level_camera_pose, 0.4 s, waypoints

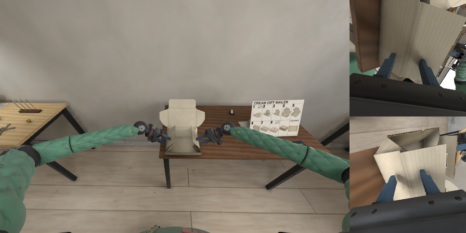R 181 684 504, -77 64 0, -64 -77 0, 54. L -61 683 507, 77 64 0, 64 -77 -1, 53. Base. Head 0 41. Camera 778, 0 67 75, 100 0 0
R545671376423564500436423500054 L485671377577564500564423499053 B500500500 E500500

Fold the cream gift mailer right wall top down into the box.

R545672376427569500431427500054 L485672377573569500569427499053 E502500
